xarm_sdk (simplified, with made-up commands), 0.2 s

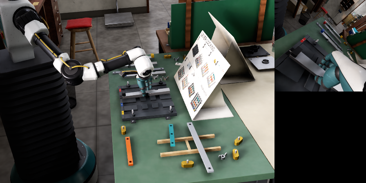R 442 -497 32, 8 -4 -100, 36 93 -1, 24, tips 14 29 124, 19 67 125, 4 67 125, -13 67 121, -28 63 109. Base. Camera -228 -1739 877, 39 77 -51, 87 -48 -5
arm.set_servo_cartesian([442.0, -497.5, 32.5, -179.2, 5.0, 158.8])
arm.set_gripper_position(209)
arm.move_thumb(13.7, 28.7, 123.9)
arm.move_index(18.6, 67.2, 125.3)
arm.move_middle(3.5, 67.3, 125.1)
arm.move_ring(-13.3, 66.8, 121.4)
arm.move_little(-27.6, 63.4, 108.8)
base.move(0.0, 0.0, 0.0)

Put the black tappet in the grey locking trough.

arm.set_servo_cartesian([440.7, -495.1, 30.5, -179.1, 4.8, 158.8])
arm.set_gripper_position(75)
arm.move_thumb(16.1, 68.8, 103.9)
arm.move_index(19.7, 41.7, 115.5)
arm.move_middle(4.8, 54.7, 120.1)
arm.move_ring(-12.7, 61.2, 119.6)
base.move(-0.1, -0.1, 0.0)
